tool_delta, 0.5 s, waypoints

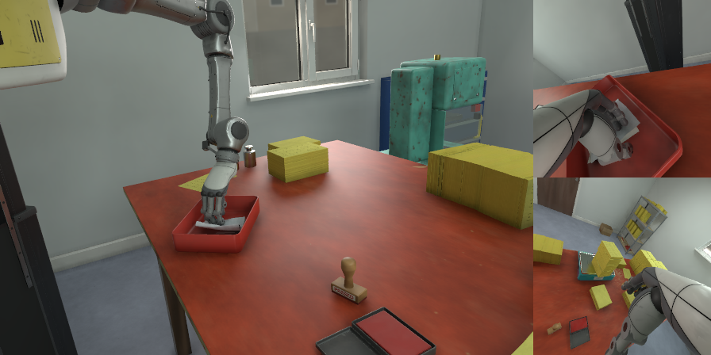R 58 -126 513, 0 100 0, 95 0 -30, 104, tips 9 -10 133, 25 112 135, 7 113 135, -11 113 131. L -170 436 966, -1 99 11, 36 -9 93, 31, tips 15 -27 134, 25 -74 135, 6 -74 135, -11 -74 131. Camera 458, -3 33 94, 100 8 0

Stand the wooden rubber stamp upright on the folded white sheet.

R500500500 L502506448500500499524t498512500i500487500m500486500r500487500
